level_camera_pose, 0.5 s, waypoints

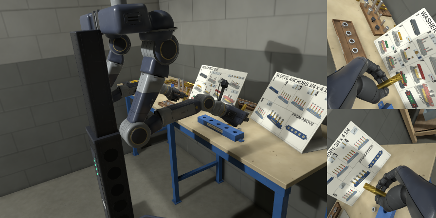R 316 424 986, 44 36 82, 74 37 -56, 10, tips 15 34 124, 23 59 125, 6 59 126, -10 43 56, -22 42 51. L 97 453 1389, 91 40 -10, 8 -41 -91, 10, tips 15 -30 124, 24 -54 125, 6 -55 125, -10 -43 56, -22 -42 51. Base. Camera 595, -3 35 93, 100 8 0
R579606497544536582574537444010t500500500i500500500m500500500r500500500l500500500 L524613597591540490508459409010t500500500i500500500m500500500r500500500l500500500 B500500500

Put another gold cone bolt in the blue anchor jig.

R576606498548523584580528447000t502514495i499492497m500494497 L528614593598518493502456410000t503485496i498508497m499507497r500500499l501501501
